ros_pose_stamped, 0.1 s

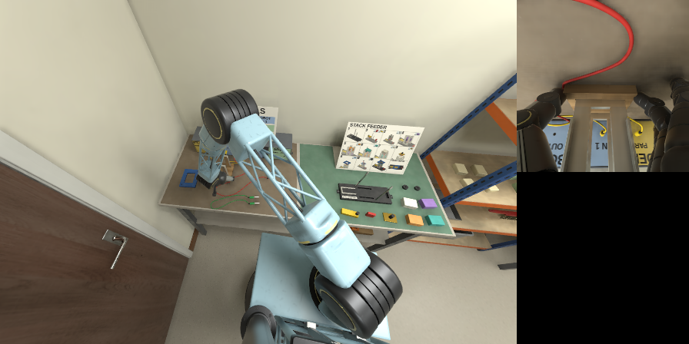R 564 546 25, 53 6 -85, -6 100 4, 104, tips 0 -68 175, 30 105 171, 0 59 178, -30 98 175. Camera 9 216 1008, 54 9 -84, 17 -98 0
pose: {position: {x: 0.5636, y: 0.5456, z: 0.0246}, orientation: {x: -0.024, y: 0.960, z: 0.027, w: 0.277}}
gripper: {position: 0.1044}
thumb: {thumb_x: 0.0000, thumb_y: -0.0685, thumb_z: 0.1754}
index: {index_x: 0.0303, index_y: 0.1052, index_z: 0.1714}
middle: {middle_x: 0.0000, middle_y: 0.0592, middle_z: 0.1781}
ring: {ring_x: -0.0303, ring_y: 0.0982, ring_z: 0.1752}

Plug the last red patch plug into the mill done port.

pose: {position: {x: 0.5662, y: 0.5451, z: 0.0243}, orientation: {x: -0.023, y: 0.959, z: 0.024, w: 0.281}}
gripper: {position: 0.1104}
thumb: {thumb_x: 0.0000, thumb_y: -0.0735, thumb_z: 0.1769}
index: {index_x: 0.0303, index_y: 0.1153, index_z: 0.1643}
middle: {middle_x: 0.0000, middle_y: 0.0673, middle_z: 0.1791}
ring: {ring_x: -0.0303, ring_y: 0.1155, ring_z: 0.1640}
